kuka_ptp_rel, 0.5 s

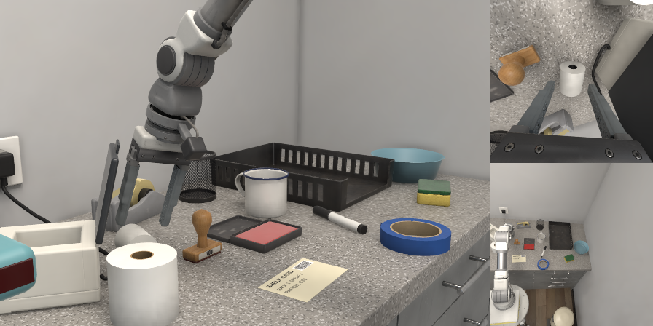R joints -2 54 0 81 9 27 17, 672 40 72, 31 8 -95, 36 91 20, 58. Torso joints 429. Camera 58 560 333, 61 -76 -22, -78 -63 0

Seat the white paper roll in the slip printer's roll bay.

PTP_REL {A1 -2.38, A2 3.16, A3 -2.25, A4 -3.35, A5 -0.90, A6 0.85, A7 1.97}
